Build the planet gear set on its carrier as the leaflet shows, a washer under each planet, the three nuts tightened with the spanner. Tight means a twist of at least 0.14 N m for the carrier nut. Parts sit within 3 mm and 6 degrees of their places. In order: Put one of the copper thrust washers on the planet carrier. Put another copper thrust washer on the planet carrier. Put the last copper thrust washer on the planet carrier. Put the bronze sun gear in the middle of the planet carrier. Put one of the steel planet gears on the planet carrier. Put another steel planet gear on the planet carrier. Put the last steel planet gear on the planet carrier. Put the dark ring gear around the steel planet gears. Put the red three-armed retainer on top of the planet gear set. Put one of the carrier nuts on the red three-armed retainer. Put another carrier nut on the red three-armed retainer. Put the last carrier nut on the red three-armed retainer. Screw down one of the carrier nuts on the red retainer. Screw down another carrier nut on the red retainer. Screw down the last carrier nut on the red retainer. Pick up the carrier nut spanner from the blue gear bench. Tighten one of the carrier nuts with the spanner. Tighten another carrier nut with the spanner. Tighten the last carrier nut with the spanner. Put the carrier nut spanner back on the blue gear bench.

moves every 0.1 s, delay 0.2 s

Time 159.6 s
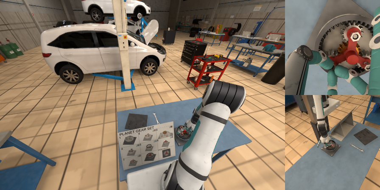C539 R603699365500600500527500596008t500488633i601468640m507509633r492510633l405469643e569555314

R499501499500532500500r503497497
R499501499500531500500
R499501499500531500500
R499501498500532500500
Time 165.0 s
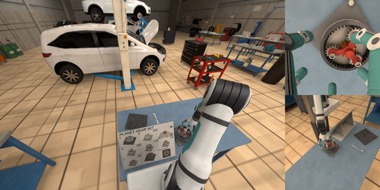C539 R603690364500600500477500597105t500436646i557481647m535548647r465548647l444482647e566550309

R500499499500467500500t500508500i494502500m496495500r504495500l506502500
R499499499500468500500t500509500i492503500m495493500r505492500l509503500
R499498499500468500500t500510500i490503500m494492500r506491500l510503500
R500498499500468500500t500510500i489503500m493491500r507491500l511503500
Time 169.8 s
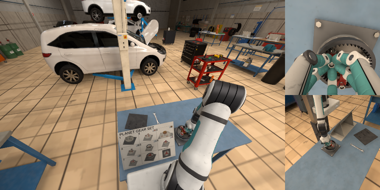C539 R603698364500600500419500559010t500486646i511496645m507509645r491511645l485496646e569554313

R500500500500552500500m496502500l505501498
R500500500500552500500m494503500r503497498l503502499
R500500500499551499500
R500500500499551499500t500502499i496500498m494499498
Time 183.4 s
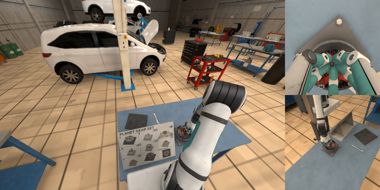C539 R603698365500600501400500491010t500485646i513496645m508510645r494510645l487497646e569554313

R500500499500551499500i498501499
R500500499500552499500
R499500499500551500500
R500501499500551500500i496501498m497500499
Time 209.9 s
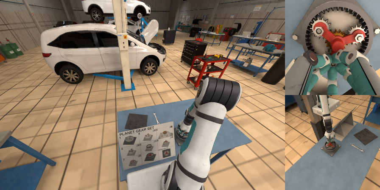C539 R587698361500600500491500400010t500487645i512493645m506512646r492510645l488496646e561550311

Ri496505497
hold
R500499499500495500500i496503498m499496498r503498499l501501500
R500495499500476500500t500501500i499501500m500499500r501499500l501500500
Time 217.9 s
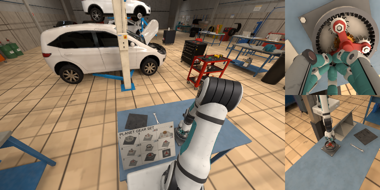C539 R587696361500600500554500416013t500485645i514494646m508513646r491512645l486496646e560549310

R500499499500449500500
R500499499500449500500
R500499499500449500500
R500499499500449500500
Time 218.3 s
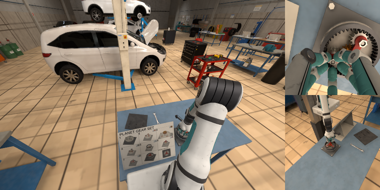C539 R587696361500600500598500478018t500483646i516494647m510514647r490513646l484495647e560549310

R500499499500449500500
R500499499500449500500
R500500499500449500500
R500500499500449500500
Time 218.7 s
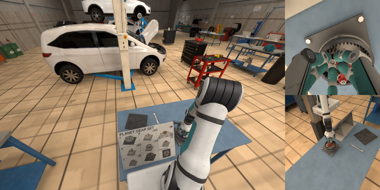C539 R587696361500600500579500561018t500483646i517494647m510514647r490514646l484495647e560549310

R501499499500449500500
R501499499500449500500
R500499499500449500500
R500499499500448500500
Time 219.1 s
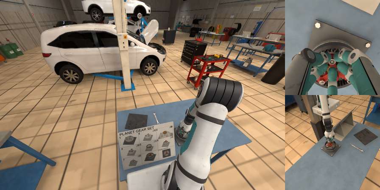C539 R587696361500600500523500597018t500483646i517494647m510514647r490514646l484495647e560549310

R500499499500448500500
R500499499500449500500
R500500499500449499500
R500500499500449499500
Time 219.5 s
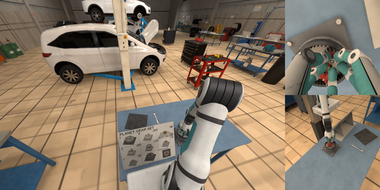C539 R587696361500600500448500585018t500483646i517494647m510514647r490514646l484495647e560549310

R500501499500449500500
R500501500500449500500
R500503500500449500500
R500504499500449500500
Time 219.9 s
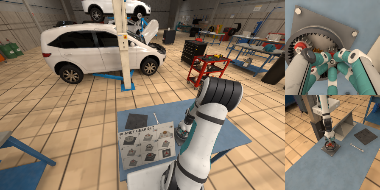C539 R587696361500600500401500514018t500483646i517494647m510514647r490514646l484495647e561549310

R500504499500449500500t500503501i496502500m498497500r502498501l504501500
R500502499500449500500t500504501i495502500m497496500r502497501
R500500499500456500500t500501500i499501499m499498499r501499499l502500499
R500500499500475500500t500503498i494502496m496494496r504495496l506502496
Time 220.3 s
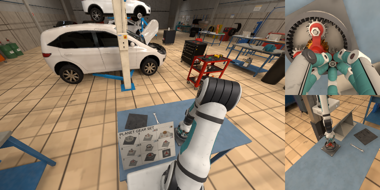C539 R587698361500600500414500449015t500485646i515495647m509513647r491513647l485495647e561550311

Ri494502496m496494496r504494496l507503496
Rt500504498l506503497
Ri495501498r503496498
R500500499500506500500m497496498r502496498
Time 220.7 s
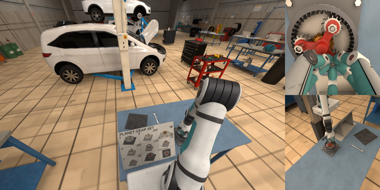C539 R587698361500600500434500425010t500487646i512496645m508511646r492511646l487495646e561550311

R500500499500526500500
R499500499500543500500
R499500499500550500500
R499500499500551500500
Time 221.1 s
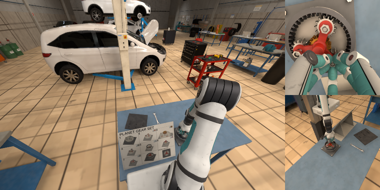C539 R587698361500600500417500444010t500487646i512495646m508510646r492511646l487496646e561550312

R499500499500551500500i495503497l506500497
R500500499500551500500r501496498l508497497
R500500499500552500500m495498498r503495497l509494497
R500500499500552500500
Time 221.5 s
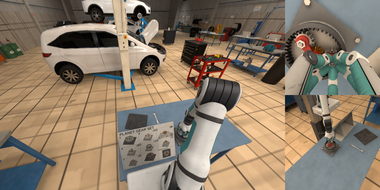C539 R587698361500600500402500518010t500486646i512495646m508510646r493511646l485501646e561550311

R500500499500551500500i495505497m496500499
R501501499500551500500m497497497r501496498l505492499
R500501498500551500500
R500500498500552500500
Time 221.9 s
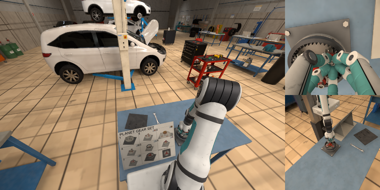C539 R587698361500600500442500582010t500485647i512496646m507510646r494510645l488500645e561550311

R500500498500552500500
R500500498500551501500
R500501498500551501500
R500501498500551500500t500505497i496502498r499497499l508497497
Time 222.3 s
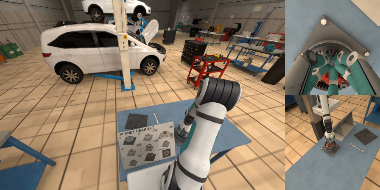C539 R587698361501600500517500599009t500486646i512497646m507510645r495510645l487497646e561550311

R499501498500551500500
R499501498500551500500
R500500498500551501500t500504498m498496498r499495498l506502496
R500500498500551501500i496501498m498495498l506503496
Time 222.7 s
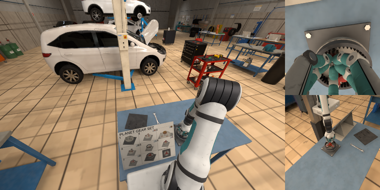C539 R587698361500600500581500559009t500487646i512497646m507510645r495511645l488493647e561550311

R499501498500551500500r499494498l505504497
R499501498500551500500
R499501499500552500500
R499501499500552501500
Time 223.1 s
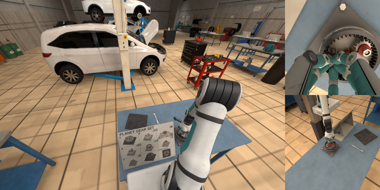C539 R587698361500600500597500476008t500487645i512496646m507509645r494511645l488494646e561550311

R499501498500551501500
R499501498500551500500
R499501499500551500500
R499502499500551500500t500502499m496497497l504504497
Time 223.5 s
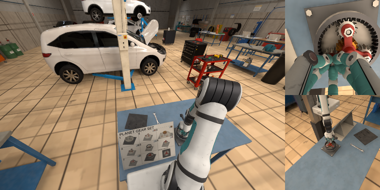C539 R587698361500600500560500420008t500487645i511496646m508509645r494511645l488494646e561550311

R500502499500551500500t500502499m495497497r502495498l504503498
R499502499500543500500r502496498
R499502499500523500500
Rr503496498
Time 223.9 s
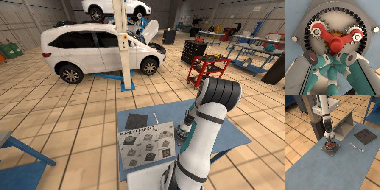C539 R587698361500600500481500402008t500488645i511496646m508509645r493510645l488495646e561550311

Rl504503498
R499502499500500500500
hold
hold
